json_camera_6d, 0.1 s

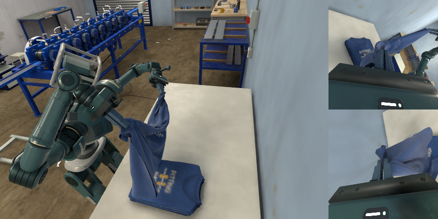R -129 49 677, 73 65 23, -63 50 59, 5. L -13 -89 1138, 24 79 -57, -74 -23 -63, 3. Base. Camera 1817, -7 -81 -58
{"right": {"position": [-0.129, 0.049, 0.677], "rotation": [-0.270, 0.577, -0.771, -0.633, 0.497, 0.594], "gripper": 0.005}, "left": {"position": [-0.013, -0.089, 1.138], "rotation": [0.628, -0.572, -0.527, -0.741, -0.235, -0.629], "gripper": 0.003}, "base": [0.000, 0.000, 0.000]}

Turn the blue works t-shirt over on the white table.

{"right": {"position": [-0.129, 0.049, 0.677], "rotation": [-0.271, 0.578, -0.770, -0.631, 0.497, 0.596], "gripper": 0.000}, "left": {"position": [-0.012, -0.089, 1.138], "rotation": [0.628, -0.572, -0.527, -0.742, -0.235, -0.628], "gripper": 0.000}, "base": [0.000, 0.000, 0.000]}
